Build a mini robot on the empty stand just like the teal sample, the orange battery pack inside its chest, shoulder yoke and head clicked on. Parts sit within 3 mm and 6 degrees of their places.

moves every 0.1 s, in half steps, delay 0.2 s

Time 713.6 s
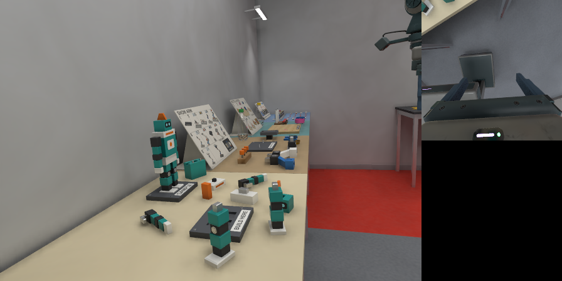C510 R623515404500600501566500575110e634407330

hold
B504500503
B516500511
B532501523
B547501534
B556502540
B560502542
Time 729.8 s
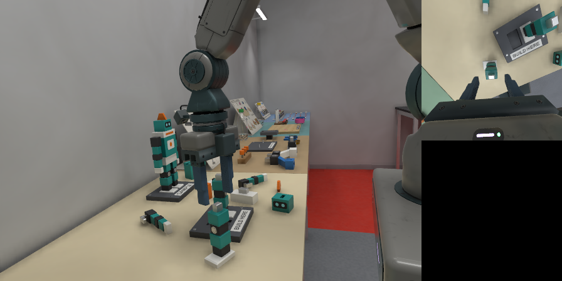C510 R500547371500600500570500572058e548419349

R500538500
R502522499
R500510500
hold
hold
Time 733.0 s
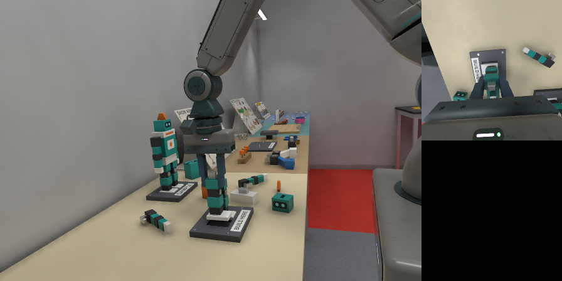C510 R499551402500600500407500536031e550424378

hold
R500500500
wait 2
R499504498
R500508496499500503500
R500510496
R501508497
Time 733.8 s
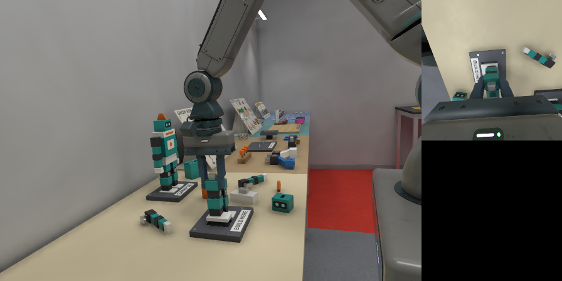C510 R499552401500600500407500536031e550424378

R500508500
R500510500
R500510500
R500510500
R500506500
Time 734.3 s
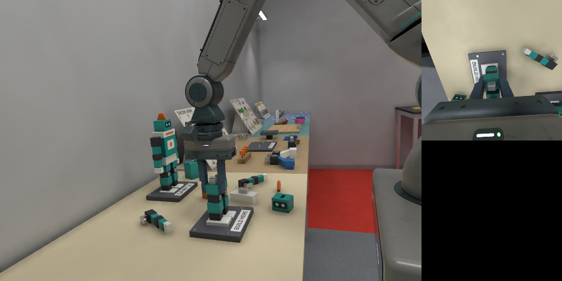C510 R499554401499600500407499536031e549425379

hold
hold
R500500500500500500519
hold
hold
hold
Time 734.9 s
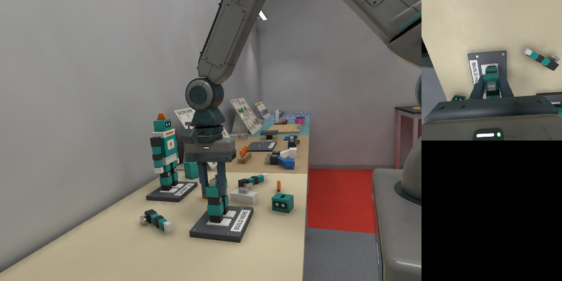C510 R499555401499600500407499536050e548425379

R500492500
R500480500
R500462500
R500450500
R508442511500502500500
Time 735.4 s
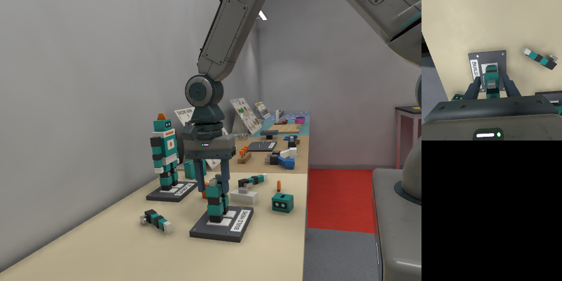C510 R499551401499600500407499536050e550424378

R519438533500506500500
R534446557499510498540
R546466578499514498540
R552494590499516498540
R553520592500516500517
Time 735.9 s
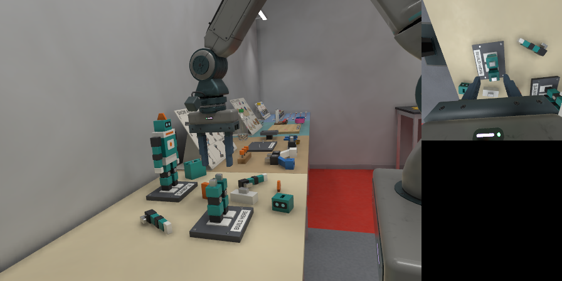C510 R506538414499600500410500543092e560419377

R549544585500516500500e490522546
R545564576502516499500
R539570565502514499500
R533570555500512500500
R523562540500510500500
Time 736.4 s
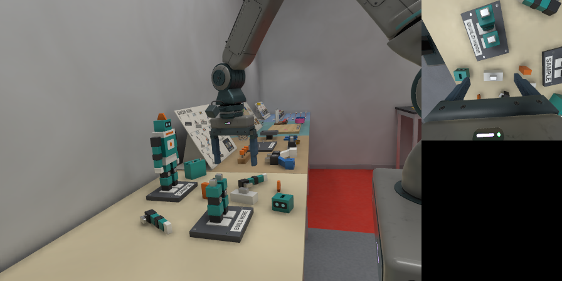C510 R517549432500600500416500554100e558425390

R512554523
R506538511502502499500
R503520505
R501508502
R499506498
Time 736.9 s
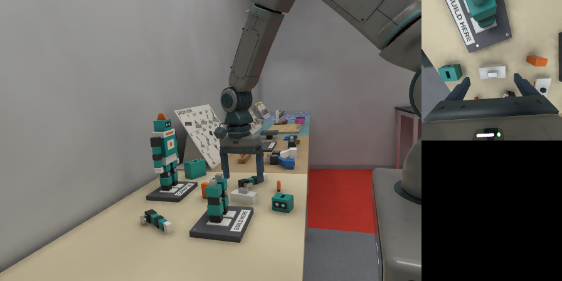C510 R520561438500600500418500558100e555432398

hold
R500502500
hold
hold
R500512500
R499526503
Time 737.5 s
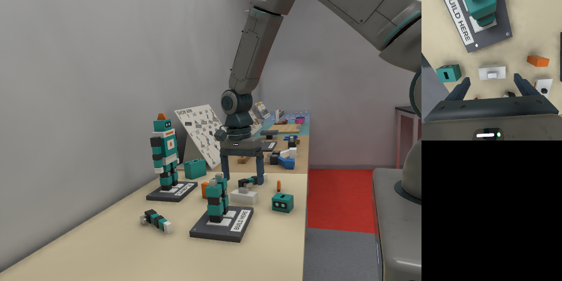C510 R520562438500600500418500558100e554432398

R499544503
R499552503
R500550500
R500538500
R500522500499500503500
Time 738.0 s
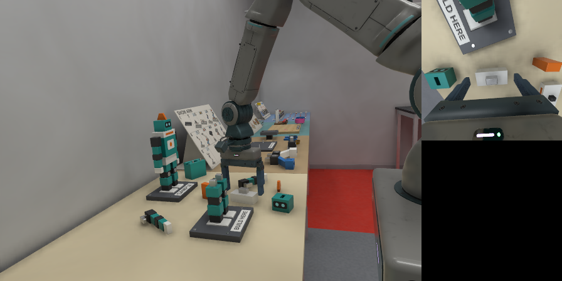C510 R520572438500600500418500558100e551438403

hold
R500502500
hold
R499500498500500500463
hold
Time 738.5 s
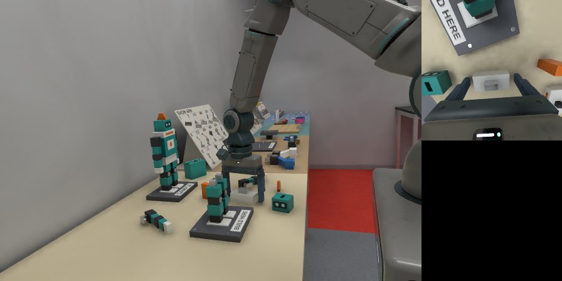C510 R520575438499600500418500558100e550440405

R500500500
hold
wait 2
R500486500
R500466500500504500500
R498434496500522500500
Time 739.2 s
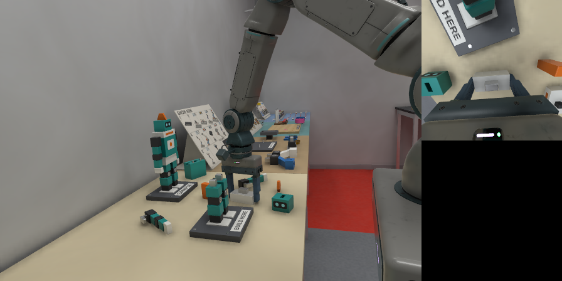C510 R520575438499600500418500558073e551440405

R495412491500544500500
R490396481500564500500
R481394467499574498500
R469404451499580498500
R458418434499582498500
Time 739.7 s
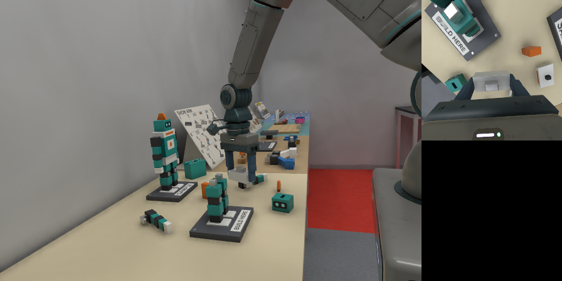C510 R518553435499600500448499586073e555427390

R453438419500582500500e490470413
R446456411500582500500
R447476413500574500500
R453488423500564500500
R467506445500542500500
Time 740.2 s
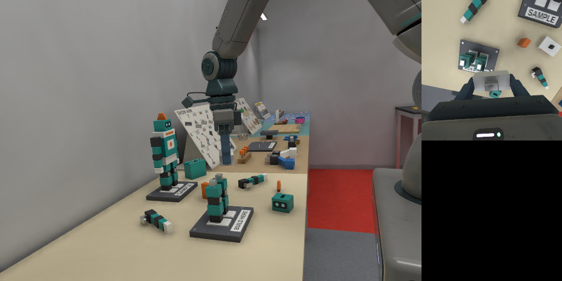C510 R506538415499600501516500599073e553419369

R479520464500522500500
R489522483
R495514496498502501500
R500506500
R501504502
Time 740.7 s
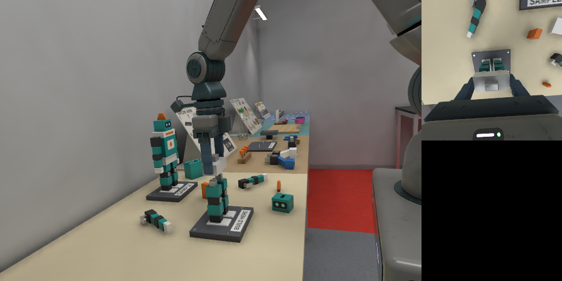C510 R500541406499600500536500593073e549420365

hold
hold
hold
R501506502
R501512502
R501514502
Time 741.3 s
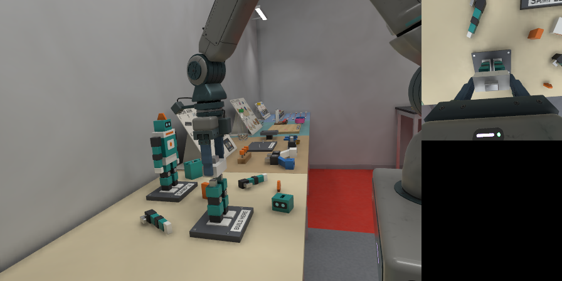C510 R501542406499600500536500593073e549421366

R500510500
R502508499
R500510500
R500516500
R500520500
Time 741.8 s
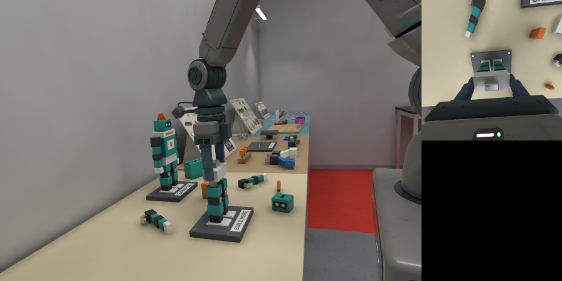C510 R501545406499600500536500593073e547422367

R500516500
R500510500
hold
hold
R500502500500500500519
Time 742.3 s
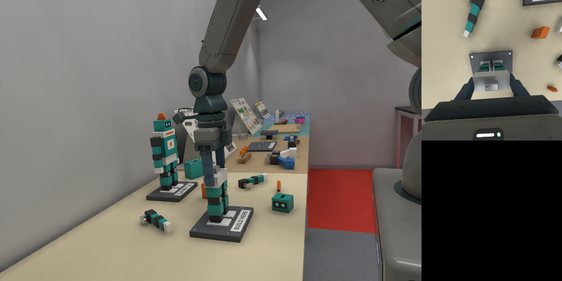C510 R501548406499600500536500593073e545423368

hold
hold
hold
R500492500
R500476500
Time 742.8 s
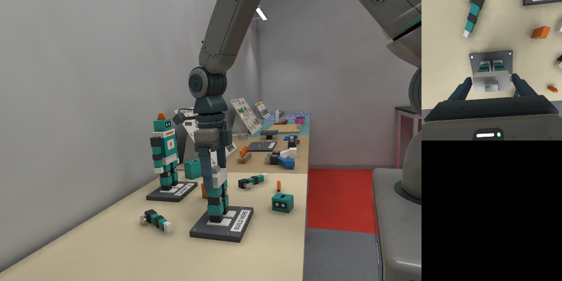C510 R501549406499600500536500593092e545423368

R500460500
R503448501
R504446520
R506452554503504501500
R507466587505508504510
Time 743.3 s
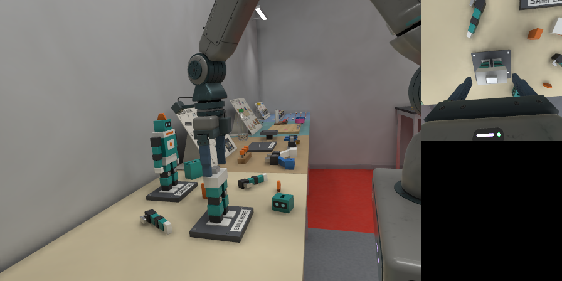C510 R501539408499600500536500593092e551419366

R510482605508512507500
R510492613509516509500
R509498615509516509500
R505498617509516509500
R503500616510514511500
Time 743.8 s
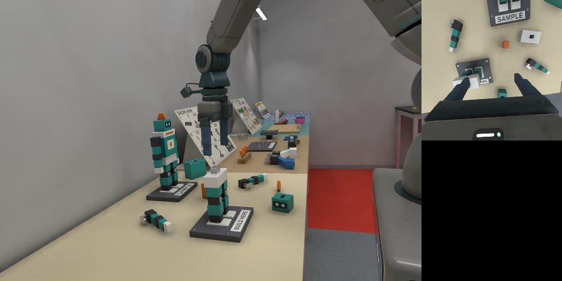C510 R503534433494600507546497589102e551422374

R495500616510514511500
R488500615508516511500
R479498615508516511500
R474498613508516511500e475548552
R466498611510514511500
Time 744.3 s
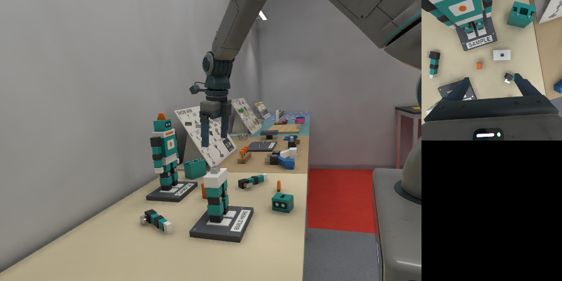C510 R501534463486598515558496582102e547430389

R458500608508514511500
R453502608508514511500
R450506606508516511500
R447516600509516513500
R449530597507514514500
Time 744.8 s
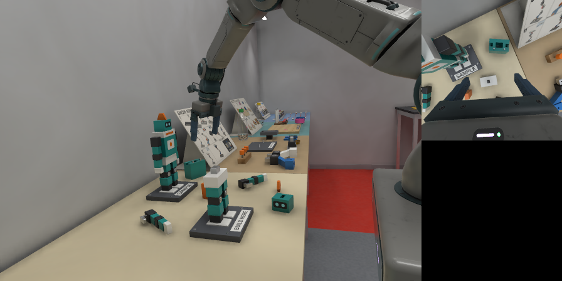C510 R491534491480595523568496573102e541447403

R458548583507512512500
R467564562506510511500
R478566536506508506500
R489558517505504504500
R495542507
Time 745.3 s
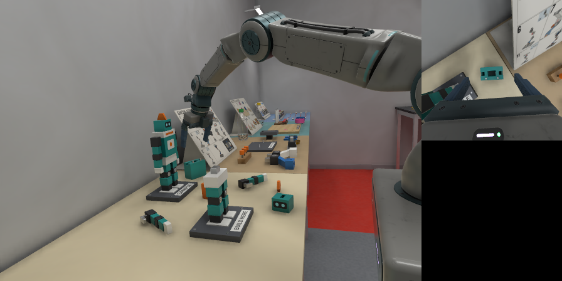C510 R481546509474592530575500566102e537469416

R498524501
R500512500
R499506498
hold
hold
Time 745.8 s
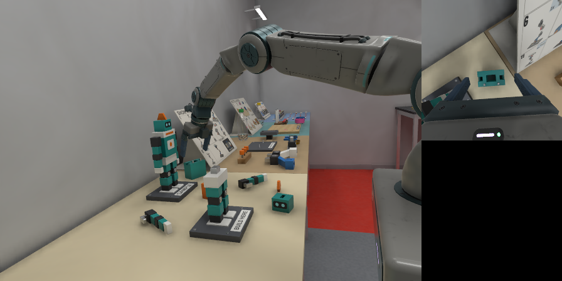C510 R481553510474591531576500565102e537473418

R500500500
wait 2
R499512498
R496524497
R496544497499500503500
R497552499
